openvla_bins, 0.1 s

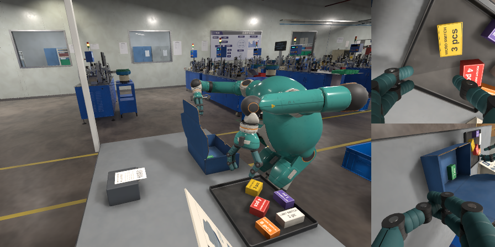R 88 -62 1192, 8 87 -48, 3 -49 -87, 0, tips 0 2 141, 12 0 144, -12 0 144. L 207 169 706, -7 97 24, 68 22 -70, 55, tips 0 37 145, 12 -36 146, -12 -35 146. Base. Camera 1304, -3 -94 -33

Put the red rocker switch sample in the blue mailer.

128 128 128 128 128 128 0 128 128 128 128 128 128 128 128 128 133 135 117 127 123 127 115 128 128 128 128 128 128 128 128 128 128 128 128
